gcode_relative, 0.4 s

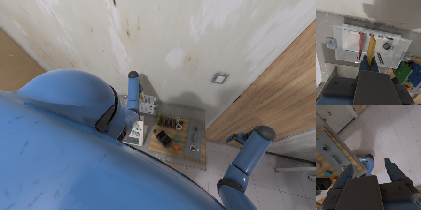R 547 -251 216, 0 0 -100, 0 -100 0, 94. L 468 568 199, 1 0 -100, 42 -91 0, 9. Base. Head 38 55. Camera 87 45 936, 45 35 -82, 62 -79 0

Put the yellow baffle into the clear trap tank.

T2 G91 G1 X0.0 Y-0.1 Z-10.6 A0.0 B0.0 C0.0 S0.0
